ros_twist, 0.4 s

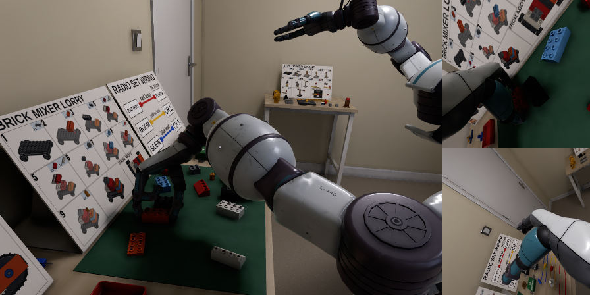R 482 -539 450, 97 7 -25, 1 -98 -22, 119, tips 21 -14 152, 30 130 154, 6 130 155. L 901 -68 23, 8 46 -89, -99 17 0, 40, tips 22 -15 153, 21 -97 155, 8 -54 93. Base. Camera 825 539 414, -11 -93 -35, -99 11 4

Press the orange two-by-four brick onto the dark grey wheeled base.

right_twist: {linear: {x: 0.000, y: 0.000, z: 0.000}, angular: {x: 0.00, y: 0.00, z: 0.00}}
right_gripper: {position: 0.119}
right_thumb: {thumb_x: 0.000, thumb_y: 0.000, thumb_z: 0.000}
right_index: {index_x: 0.000, index_y: 0.000, index_z: 0.000}
right_middle: {middle_x: 0.000, middle_y: 0.000, middle_z: 0.000}
left_twist: {linear: {x: -0.002, y: -0.001, z: 0.043}, angular: {x: 0.00, y: 0.00, z: -0.04}}
left_gripper: {position: 0.021}
left_thumb: {thumb_x: 0.005, thumb_y: -0.089, thumb_z: -0.015}
left_index: {index_x: 0.014, index_y: 0.084, index_z: -0.017}
left_middle: {middle_x: 0.001, middle_y: 0.001, middle_z: -0.017}
cmd_vel: {linear: {x: 0.000, y: 0.000}, angular: {z: 0.000}}
